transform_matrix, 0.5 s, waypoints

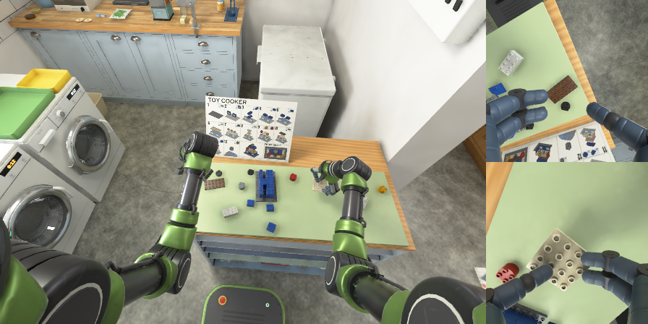R 588 -290 80, 0 0 -100, -77 -63 0, 32, tips 0 -25 129, 12 24 131, -12 24 131. L 543 226 185, 0 0 -100, 49 87 0, 44, tips 0 31 129, 12 -30 130, -12 -30 131. Base. Camera 105 6 932, 56 5 -83, 9 -100 0
right matrix: 0.633 -0.774 0.003 0.588 -0.774 -0.633 -0.004 -0.290 0.005 0.000 -1.000 0.080; gripper: 0.032; thumb: 0.000 -0.025 0.129; index: 0.012 0.024 0.131; middle: -0.012 0.024 0.131
left matrix: -0.872 0.489 -0.001 0.543 0.489 0.872 -0.004 0.226 -0.001 -0.004 -1.000 0.185; gripper: 0.044; thumb: 0.000 0.031 0.129; index: 0.012 -0.030 0.130; middle: -0.012 -0.030 0.131
base: 0.000 0.000 0.000

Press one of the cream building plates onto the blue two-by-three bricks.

right matrix: 0.720 -0.694 0.003 0.618 -0.694 -0.720 0.002 -0.103 0.000 -0.003 -1.000 0.091; gripper: 0.017; thumb: 0.000 -0.021 0.127; index: 0.012 0.021 0.129; middle: -0.012 0.021 0.130
left middle: -0.012 -0.030 0.130
